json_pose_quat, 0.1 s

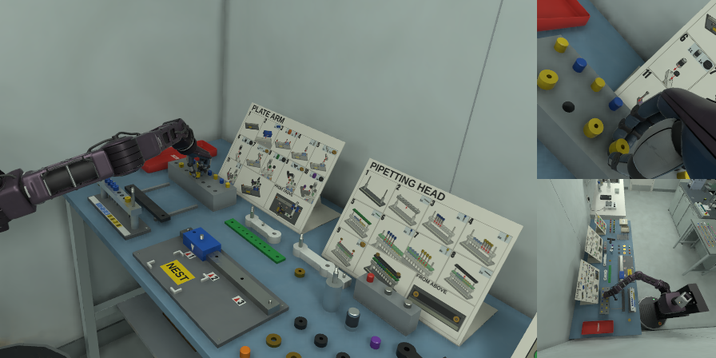R 673 -152 79, 1 0 -100, 100 5 1, 11, tips 13 28 104, 20 51 105, 6 51 105, -8 34 53, -18 33 48. Base. Camera -198 -1293 800, 65 61 -45, 71 -70 7
{"arm": {"position": [0.673, -0.152, 0.079], "rotation": [0.001, 0.688, 0.726, 0.002], "gripper": 0.011, "thumb": [0.013, 0.028, 0.104], "index": [0.020, 0.051, 0.105], "middle": [0.006, 0.051, 0.105], "ring": [-0.008, 0.034, 0.053], "little": [-0.018, 0.033, 0.048]}, "base": [0.000, 0.000, 0.000]}

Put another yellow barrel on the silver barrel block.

{"arm": {"position": [0.673, -0.152, 0.109], "rotation": [0.002, 0.687, 0.727, 0.003], "gripper": 0.000, "thumb": [0.014, 0.033, 0.103], "index": [0.019, 0.049, 0.104], "middle": [0.006, 0.049, 0.105], "ring": [-0.008, 0.034, 0.051], "little": [-0.017, 0.033, 0.047]}}
